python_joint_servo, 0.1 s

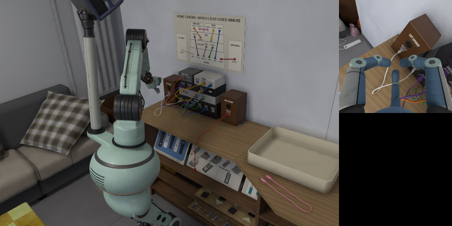R joints -41 37 104 42 -22 54, 528 416 180, 69 33 -64, 45 -89 2, 22, tips 0 -19 133, 16 9 132, -16 10 133. Torso joints 277. Base. Camera -712 -991 923, 61 65 -45, 70 -71 -7
arm.servo_j([-0.719, 0.648, 1.811, 0.741, -0.389, 0.950])
arm.gripper.move(0.022)
arm.move_thumb(0.000, -0.019, 0.133)
arm.move_index(0.016, 0.009, 0.132)
arm.move_middle(-0.016, 0.010, 0.133)
torso.move(0.277)
base.move(0.000, 0.000, 0.000)

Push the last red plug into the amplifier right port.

arm.servo_j([-0.695, 0.607, 1.837, 0.652, -0.319, 0.802])
